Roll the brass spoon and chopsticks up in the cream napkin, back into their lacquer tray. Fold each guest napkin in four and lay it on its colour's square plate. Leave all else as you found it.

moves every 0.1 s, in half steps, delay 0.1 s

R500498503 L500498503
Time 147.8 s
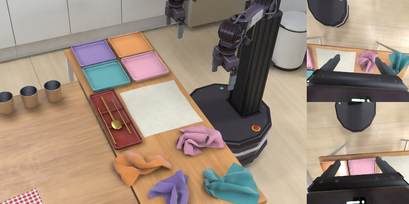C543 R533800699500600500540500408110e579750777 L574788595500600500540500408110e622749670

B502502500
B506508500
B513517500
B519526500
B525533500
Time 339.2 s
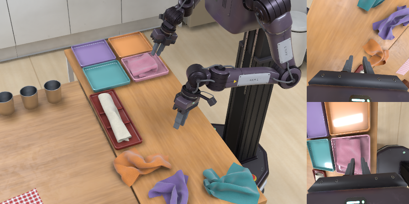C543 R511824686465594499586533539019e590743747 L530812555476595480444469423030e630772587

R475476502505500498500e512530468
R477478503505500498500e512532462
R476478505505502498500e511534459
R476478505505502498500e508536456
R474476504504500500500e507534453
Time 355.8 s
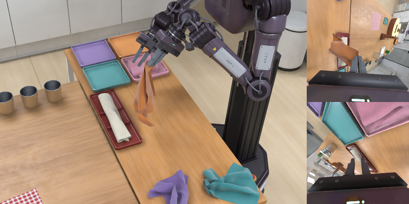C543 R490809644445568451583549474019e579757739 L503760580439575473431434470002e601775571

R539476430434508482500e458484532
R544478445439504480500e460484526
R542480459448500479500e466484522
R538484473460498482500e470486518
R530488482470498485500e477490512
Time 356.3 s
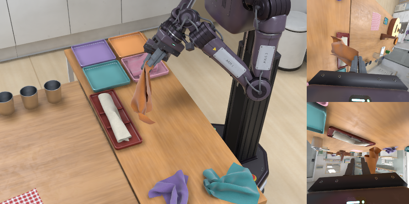C543 R500803629452541423587512452019e568753746 L503760580439575473431434470002e601775571

R522494490481498489500e483494508
R511496494491498496500
R505496498
R503498499500500500500
hold
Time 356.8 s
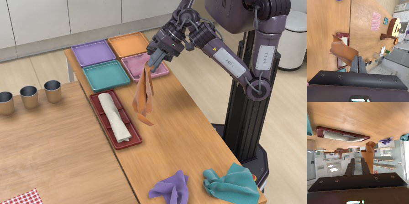C543 R504802627455534418588500452019e565752748 L503760580439575473431434470002e601775571

hold
hold
hold
hold
hold
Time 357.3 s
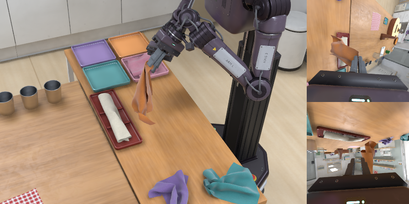C543 R504802627455534418588500452019e565752748 L503760580439575473431434470002e601775572

hold
hold
hold
R505498489497504501504
R507498475497508503500
R510500463497512503500
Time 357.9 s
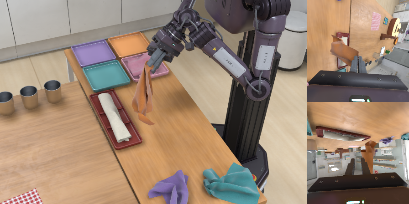C543 R504802625453533418587500450019e566753747 L503760580439575473431434470002e601775571

R511502455497516503506
R513502451496518505500
R514500449496518505503
R513500451494518504500
R510500452494518504500
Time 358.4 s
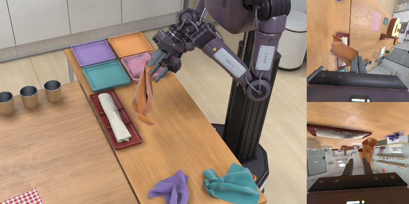C543 R507803612440528425578500438028e576763733 L503760580439575473431434470002e601775571

R512500453496518505500
R514500454496518505505
R507502453494516504500
R496504455494514504500
R482506457497510503500
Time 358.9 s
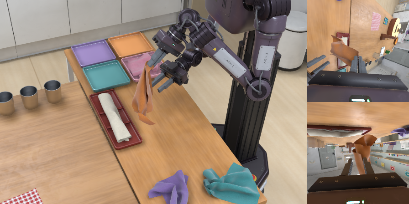C543 R509803599427522435567500426033e586769714 L503760579439575473432434470002e601775571

R474508465
R475506476
R483502484
R492500492
hold
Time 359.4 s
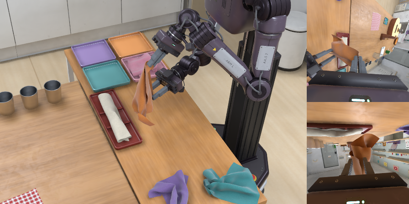C543 R503805590425520437565500424033e583772703 L503760579439575474432434470002e601775571

hold
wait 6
R501500503500500500468
hold
hold
R502498501
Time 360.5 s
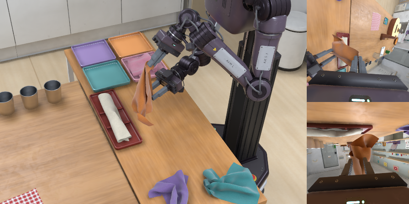C543 R503805591425521437565500424033e583772702 L503760579439575474432434470002e601775571

hold
hold
hold
hold
hold
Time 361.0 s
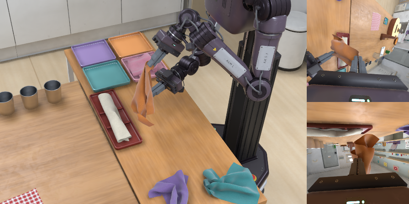C543 R503805591425521437565500424002e583772702 L503760579439575474432434470002e601775571

hold
hold
hold
hold
hold
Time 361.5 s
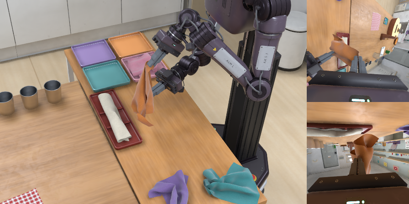C543 R503805590425521437565500424002e583772702 L503760579439575474432434470002e601775571

hold
hold
hold
hold
R500498511506496501500 L504502502
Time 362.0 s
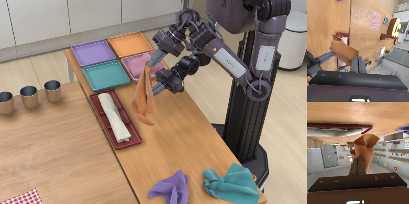C543 R503805591425521437565500424002e583772702 L503760579439575474432434470002e601775571

R497498521513494501500 L507506503501500498500
R497498531519490502500 L510508507502500496500
R496498540525488502500 L512508507502500496500
R495496541527486503500 L512510507
R493496541527486503500 L512510507500500496500
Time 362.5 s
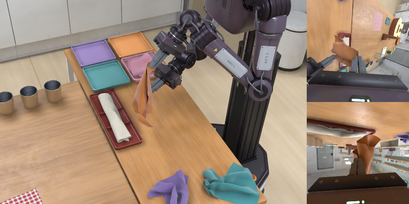C543 R502805597430529435570511429002e581772710 L504762580441576474430435469002e603775572

R494494539525488502500 L513510506
R496492540525488502500 L513512506502500496500
R498492540527486503500 L513512506502500496500
R498490540527486503500 L515510506502500496500
R497486536528488501500 L515510506502500496500
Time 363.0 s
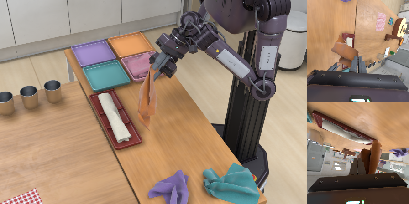C543 R500803608437544436578529444002e576769722 L507765581443578475428438469002e606775572

R498486534526488500500 L513512506502500496500
R496484533525486502500 L513510506502500496500
R498482534527486503500 L513510506502500496500
R497480536527488503500 L513510506502500496500
R496478533527486503500 L513510506502500496500
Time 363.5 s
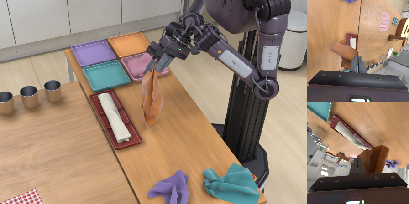C543 R499800617444559441583542463002e570766730 L511768583446581476426441468002e609775573

R496476529527486503500 L513510506502500496500
R496476529527488503500 L513510506502500496500
R499476528526488500500 L511510505502500496500
R500474524526486500500 L513510506502500496500
R501472522527486503500 L514510504502500496500
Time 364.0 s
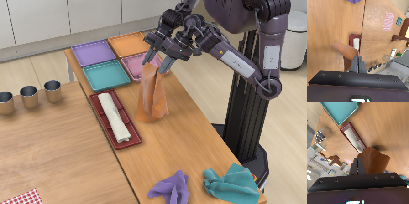C543 R498793626449571451585550486002e563764734 L513771584449583477424444467002e612775574

R502470520527486503500 L514510504502500496500
R503470519528486501500 L513512506502500496500
R504468517526488500500 L513510506502500496500
R503468514527488503500 L513510506502500496500
R503468512527486503500 L513510506502500496500
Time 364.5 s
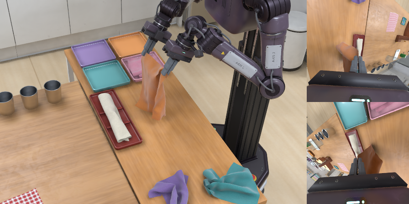C543 R498785632454581465584553510002e557767731 L517775586452585479422448466002e615775575

R503468512528486501500 L513512506502500496500
R506468511526488500500 L513512506502500496500
R507472510519490502500 L512508503502500496500
R506480507513492501500 L510506502
R502490505
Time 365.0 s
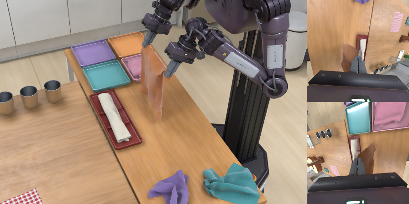C543 R499777635455587479581549532002e550770723 L519778587455587480420451465002e617775576

R501496503502500501500
R502500501502500501500
hold
hold
hold
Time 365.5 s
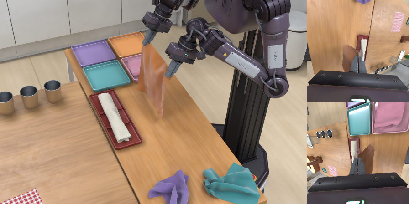C543 R499776636455587481580549535002e548770721 L520778587455587480420451465002e618775576

hold
hold
hold
hold
hold
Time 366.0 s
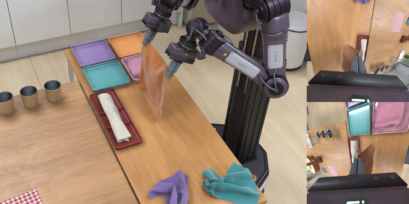C543 R499776636455587481580549535002e548770721 L520778587455587480420451465002e618775576

hold
hold
hold
hold
hold
hold
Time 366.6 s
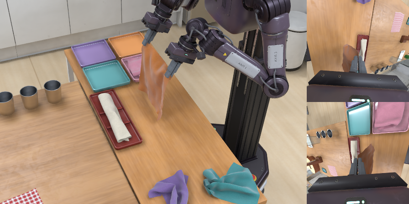C543 R499776636455587481580549535002e548770721 L520778587455587480420451465002e618775576

hold
hold
B493500500
B480500500
B471500500
B472500500
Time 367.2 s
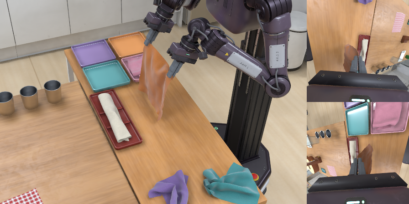C543 R502776637456588481580548535002e552770723 L524779589456588480420452465002e622775577

B484500500
hold
hold
hold
hold
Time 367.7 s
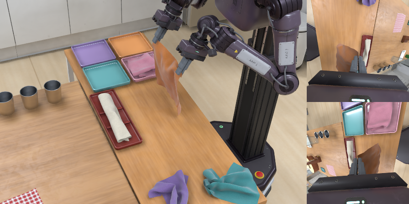C543 R508776640455588481580548535002e559771726 L529778591456587480420451465002e628775580

hold
hold
hold
hold
hold
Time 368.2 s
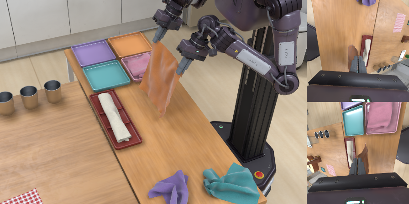C543 R509776640455587481580549535002e558770726 L531778592455587480420451465002e628775580

hold
hold
hold
hold
hold
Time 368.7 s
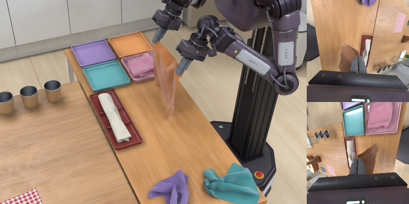C543 R509776640455587481580549535002e558770726 L530778592455587480420451465002e628775580

hold
hold
hold
hold
R504498502502500496500 L504498500502500496500
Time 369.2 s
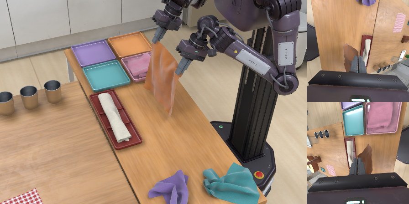C543 R509776640455587481580549535002e558770726 L530778591455587480420451465002e628775580

R506498501503500493500 L505496498503500493500
R508498501505500489500 L508494497505500489500
R508498501506500487500 L509494495506500487500
R508498501506500485500 L509494495506500485500
R508498501506500485500 L511494496506500485500
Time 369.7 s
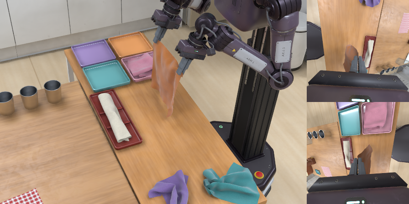C543 R510776640463592484584540537002e561773719 L531777590464592484416460463002e626776590

R506496501505500489500 L510494498505500489500
R506496501503500493500 L507494499503500493500
hold
hold
hold
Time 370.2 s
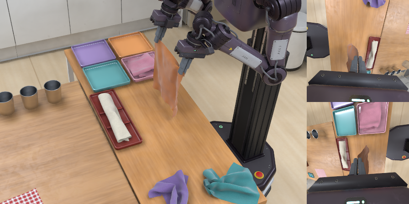C543 R511775640471595487587532538002e563775712 L533776590471595487413468462002e621777597

hold
hold
hold
hold
hold
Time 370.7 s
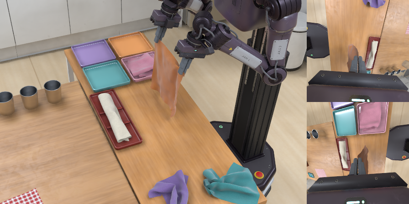C543 R511775640471595487587532538002e563775712 L533776590471595487413468462002e621777597

hold
hold
hold
hold
hold
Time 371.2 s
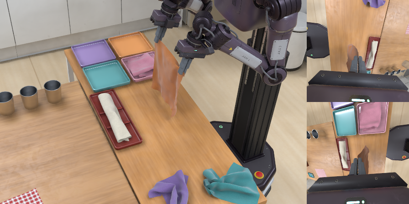C543 R511775640471595487587532538002e563775712 L533776590471595487413468462002e621777597

R500506500 L501508503
R497514503499500502500 L498518504499500502500
R490520507498500504500 L494526508498502504500
R487522510498500505500 L490528513498502505500
R483522514498500505500 L485526515498500505500
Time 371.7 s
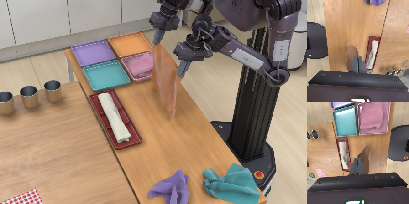C543 R509779641469594487586534537002e564775714 L531781591469594487413466463002e623777595

R478522516498500505500 L480522515498500505500
R475522513498500505500 L475522511498500505500
R473522506498500505500 L473522508498500505500
R471522501498500505500 L471520502498500505500
R471522496498500505500 L471520496498500505500
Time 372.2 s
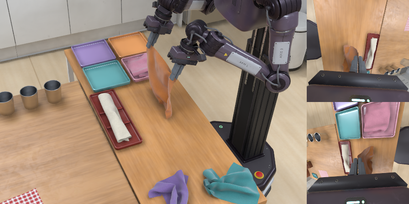C543 R502785644465592484585539536002e569774719 L525787594464592484415461464002e622776585

R472522494498500505500 L472520494499500506500
R473520492498500505500 L473520492499500506500
R474520491498500505500 L473520492498500505500
R472520490497500507500 L473520492498500505500
R472518490 L472520490498502505500
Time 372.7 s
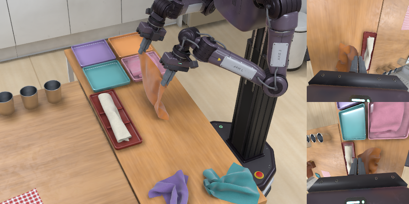C543 R494792642460590483583544535002e568774718 L516793592460590482417456465002e618775578

R474518489498500505500 L473520488498502505500
R475518487498500505500 L473520486498500505500
R475518487499500506500 L473518486499500506500
R473516486498500505500 L473518486499500506500
R471518487498500505500 L473518486498500505500
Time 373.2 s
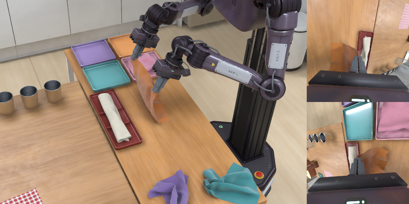C543 R486797638456588481580548535002e565774717 L508799589456587481420451466002e614773570

R471516487498500505500 L472516484498500505500
R473516486498500505500 L471516485498500505500
R473516486498500505500 L473518488498500505500
R473516488498500505500 L474518489498500505500
R480514491498500505500 L480514491
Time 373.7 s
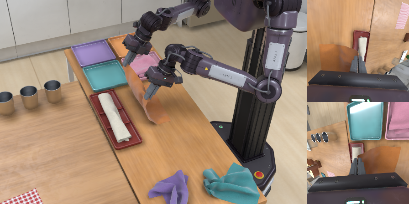C543 R478802634452585480578552534002e561775714 L500805584452585478422447467002e609770562

R488508493 L487508494
R495504498 L495502498499500502500
hold
hold
hold
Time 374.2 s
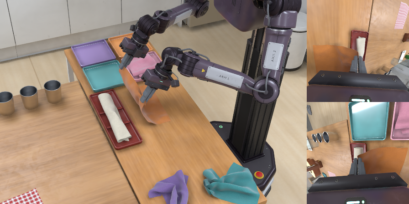C543 R475804633450584479577554533002e559775713 L497806583450584478423446467002e606768559

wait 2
R503506503499500502500 L501508503502502501500
R504514506 L500516504
R509522510499502502500 L500524504499502502500
R511526514 L500530504499504502500
R514526513499502502500 L505530504500504500500
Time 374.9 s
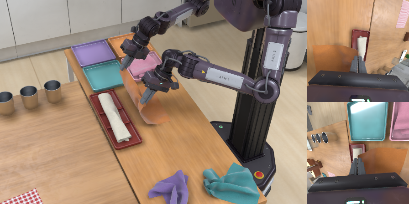C543 R476807634450584479577555532002e560774716 L497810584450584479423445468002e606767558

R519524512500504500500 L513524506501504498500
R523520512 L518520508
R527518514499502502500 L522516510502502496500
R530516511499502502500 L524512510502502495500
R529512513499502502500e503492523 L526510511502502495500
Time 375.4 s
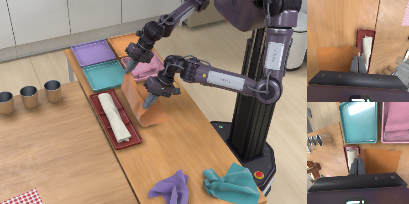C543 R481814638449583480578555530002e561772723 L500817585450585481421447470002e608767556

R529512513499502502500e502492520 L526512509502502496500
R530514511499502502500e497490521 L525512509502502496500
R528514510499502502500e496488520 L526514509502502496500
R526518509499502502500e497490516 L525514509502502496500
R525522507 L525518509502502495500
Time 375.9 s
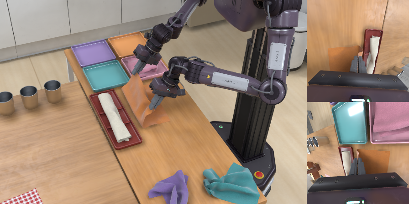C543 R488818641447583480578556528002e561769730 L506820588454587483418451470002e612768557

R525524507 L523520508502500495500
R525524509499500502500 L521522507500500496500
R525526509 L520522509500500496500
R523526508499500502500 L520522509502500495500
R519526506 L520522509502500495500
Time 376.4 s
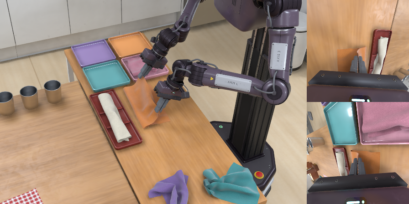C543 R495825643446582480577557528002e561767733 L512826590458589485416455470002e615768557

R519526506501500503500 L519522506502500496500
R519524506 L517524505502500496500
R519526506499500502500 L515526506502500495500
R517526505 L513524506502500495500
R513522506499500502500 L511518505502500496500
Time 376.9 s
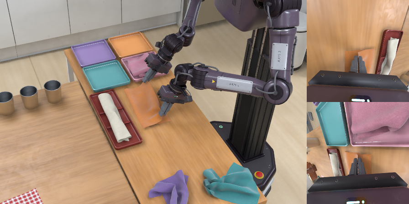C543 R500832644445581480576558528002e562767734 L517833592462592487414460469002e616768559

R509514504 L510514502
R506506501 L506506501501500498500
hold
hold
hold
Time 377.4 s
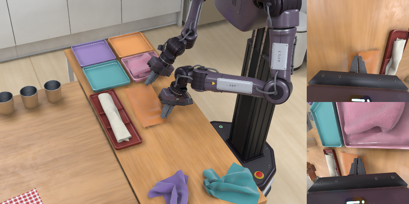C543 R502836645444581480576559527002e563767734 L518836593464593488413462469002e617769560

R500498500500500500518 L502498501500500500538
R501496498 L502496501
R503496499
R504496502 L503496499
R505496502 L504496502
R509496504 L504496502
